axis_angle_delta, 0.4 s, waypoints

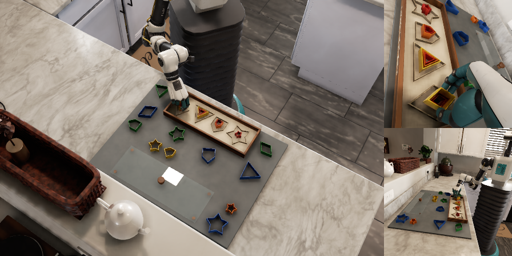R 391 -268 61, 0 -1 -100, 99 11 0, 32, tips 15 22 124, 24 69 125, 7 69 125, -11 43 56, -22 42 51. Base. Camera 1457 -604 1642, -50 18 -85, 33 94 1

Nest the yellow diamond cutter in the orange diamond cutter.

position: 0.0 0.0 -1.4; rotation: 0.98 -0.17 -0.13 0.4; gripper: 1.7; thumb: 0.1 1.1 -0.2; index: -0.1 -0.5 -0.1; middle: 0.0 -0.6 -0.2; ring: 0.1 -0.1 0.0; little: 0.1 0.0 0.1
base: 0.0 0.0 0.0
